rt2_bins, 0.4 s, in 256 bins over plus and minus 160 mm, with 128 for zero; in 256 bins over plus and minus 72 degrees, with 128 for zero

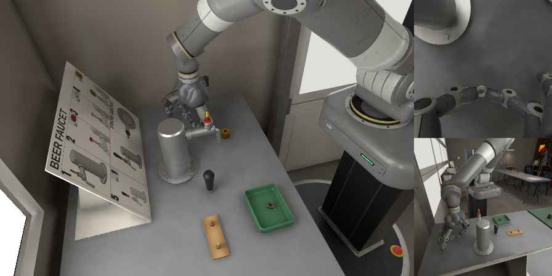R 425 -329 42, 0 -1 -100, 27 -96 1, 12, tips 0 -20 158, 30 101 173, 0 15 160, -30 100 174. Camera 647 355 678, -25 -67 -70, -91 41 -6

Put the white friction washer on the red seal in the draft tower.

0 128 134 171 128 128 128 255 128 128 128 128 127 129 128 128 128 128 128 128
